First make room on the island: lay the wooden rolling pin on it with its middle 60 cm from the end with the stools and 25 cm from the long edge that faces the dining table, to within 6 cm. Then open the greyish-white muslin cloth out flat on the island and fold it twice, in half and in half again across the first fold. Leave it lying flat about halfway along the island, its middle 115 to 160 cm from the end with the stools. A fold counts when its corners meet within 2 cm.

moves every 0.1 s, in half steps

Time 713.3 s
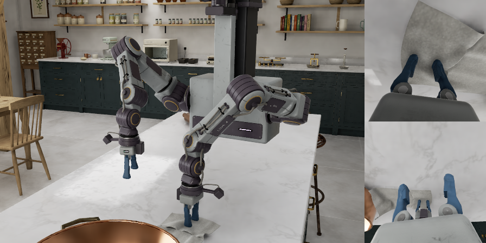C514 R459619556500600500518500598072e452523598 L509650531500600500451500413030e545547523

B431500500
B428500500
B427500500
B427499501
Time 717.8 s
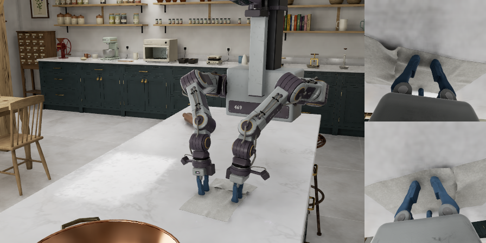C514 R519649583507600496549500587022e512556633 L547649567492600505451500413022e593554587

hold
hold
hold
R500506500500500500492 L502504499500500500492
R498506501500500500490 L502504499500500500490
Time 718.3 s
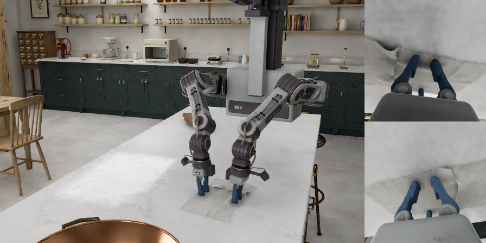C514 R519650582507600495549501587022e512556633 L547650567492600504451500413020e593554587

R497506499 L499506498
L499506498500500500492
R500506500500500500492
R500506500500498500494 L499504498500500500495
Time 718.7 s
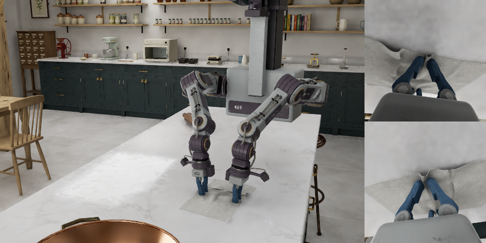C514 R519650582507600495549501587004e512557633 L547650567492600504451500413006e593555587

R499506498
L499504498
hold
hold
